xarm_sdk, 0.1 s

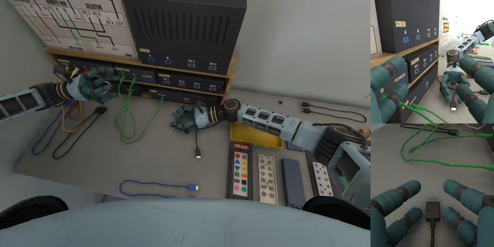R 437 36 836, -1 95 -33, 100 1 0, 24, tips 19 -20 131, 19 20 131, -19 20 131, -19 -20 131. L 484 243 1005, 15 -98 9, -99 -15 1, 59, tips 19 38 131, 19 -38 131, -19 -38 131, -19 38 131. Base. Head 0 60. Camera 120 1 1375, 49 0 -87, 0 -100 0
right.set_servo_cartesian([437.3, 36.0, 836.0, 179.7, -71.0, 90.9])
right.set_gripper_position(180)
right.move_thumb(18.6, -20.1, 130.7)
right.move_index(18.6, 19.8, 131.1)
right.move_middle(-18.6, 20.3, 131.2)
right.move_ring(-18.6, -20.4, 131.1)
left.set_servo_cartesian([484.3, 242.6, 1005.4, 3.8, -84.7, 95.0])
left.set_gripper_position(452)
left.move_thumb(18.5, 37.6, 131.2)
left.move_index(18.6, -38.0, 131.2)
left.move_middle(-18.6, -37.6, 131.0)
left.move_ring(-18.6, 37.6, 130.9)
base.move(0.0, 0.0, 0.0)
head.move(0.1, 60.3)

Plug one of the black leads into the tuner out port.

right.set_servo_cartesian([438.0, 37.1, 832.2, 179.8, -70.9, 90.8])
right.set_gripper_position(174)
right.move_thumb(18.6, -19.7, 130.5)
right.move_index(18.6, 19.9, 131.3)
right.move_middle(-18.6, 20.4, 131.2)
right.move_ring(-18.6, -20.6, 131.0)
left.set_servo_cartesian([484.3, 242.7, 1005.4, 3.9, -84.7, 94.9])
left.set_gripper_position(455)
left.move_thumb(18.5, 37.5, 131.3)
left.move_index(18.6, -38.3, 131.2)
left.move_middle(-18.6, -37.7, 131.1)
left.move_ring(-18.6, 37.2, 130.9)
